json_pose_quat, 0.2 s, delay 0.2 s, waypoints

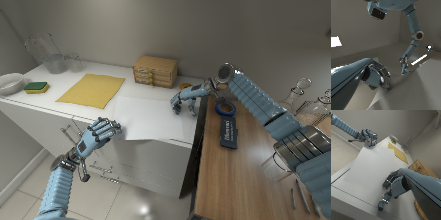R 577 56 23, -7 -18 -98, 12 97 -19, 58, tips 16 52 128, 25 126 127, 6 126 127, -11 128 122, -27 130 106. L 402 303 17, 82 -48 -33, -12 41 -90, 0, tips 16 -80 126, 25 -91 128, 6 -93 127, -11 -90 122, -28 -93 107. Camera 121 22 496, 67 19 -72, 28 -96 0
{"right": {"position": [0.577, 0.056, 0.023], "rotation": [0.027, -0.064, -0.993, 0.093], "gripper": 0.058, "thumb": [0.016, 0.052, 0.128], "index": [0.025, 0.126, 0.127], "middle": [0.006, 0.126, 0.127], "ring": [-0.011, 0.128, 0.122], "little": [-0.027, 0.130, 0.106]}, "left": {"position": [0.402, 0.303, 0.017], "rotation": [0.359, -0.297, 0.759, -0.455], "gripper": 0.000, "thumb": [0.016, -0.080, 0.126], "index": [0.025, -0.091, 0.128], "middle": [0.006, -0.093, 0.127], "ring": [-0.011, -0.090, 0.122], "little": [-0.028, -0.093, 0.107]}}

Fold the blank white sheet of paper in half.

{"right": {"position": [0.576, 0.055, 0.014], "rotation": [0.033, -0.069, -0.992, 0.101], "gripper": 0.061, "index": [0.025, 0.126, 0.128], "middle": [0.006, 0.131, 0.128], "little": [-0.027, 0.129, 0.107]}, "left": {"position": [0.404, 0.298, 0.043], "rotation": [0.362, -0.277, 0.808, -0.374], "thumb": [0.017, -0.087, 0.123], "index": [0.024, -0.087, 0.126], "middle": [0.006, -0.092, 0.127], "little": [-0.027, -0.094, 0.106]}}
